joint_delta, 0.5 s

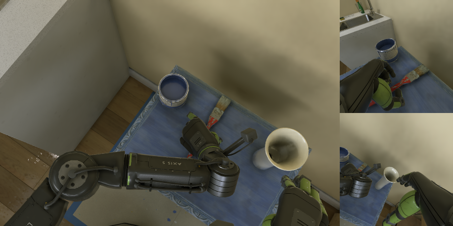R joints 118 36 -86 98 -97 89 -119, 513 -131 1159, 0 0 -100, 100 0 0, 96, tips 15 -12 123, 21 106 124, 4 106 125, -13 107 122, -28 104 102. L joints 84 1 -95 60 46 -98 147, 636 49 893, 41 -8 -91, -19 -98 0, 18, tips 17 -24 106, 17 -70 108, 6 -43 74, -10 -40 66, -22 -39 59. Torso joints 380. Camera 423 30 1770, 21 14 -97, 56 -83 0

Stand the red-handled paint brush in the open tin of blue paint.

R500500500499500500499500 L477490494474483523503501t500500499i500500500m500500500l500500500
